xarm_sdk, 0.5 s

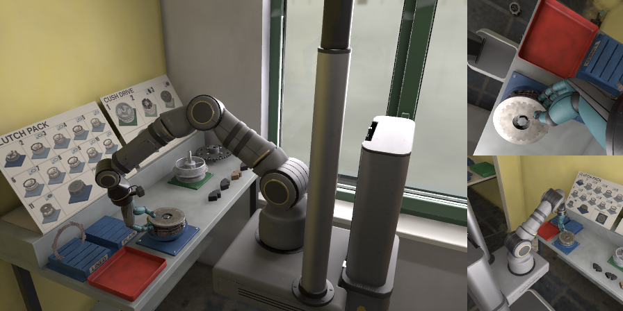R 466 41 90, -32 -77 -55, 21 51 -84, 19, tips 13 26 104, 21 59 106, 6 55 106. Base. Camera -181 780 744, 40 -81 -42, -90 -43 -2
arm.set_servo_cartesian([465.8, 41.4, 90.0, -123.3, 0.3, 157.7])
arm.set_gripper_position(195)
arm.move_thumb(12.6, 25.7, 104.2)
arm.move_index(20.7, 59.1, 106.1)
arm.move_middle(5.6, 54.6, 105.8)
base.move(0.0, 0.0, 0.0)

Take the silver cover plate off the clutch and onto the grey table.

arm.set_servo_cartesian([460.1, 24.7, 99.8, -115.8, 0.0, 157.8])
arm.set_gripper_position(79)
arm.move_thumb(12.4, 26.0, 104.3)
arm.move_index(19.0, 45.5, 102.7)
arm.move_middle(5.5, 52.5, 105.4)
base.move(0.0, -0.2, 0.0)
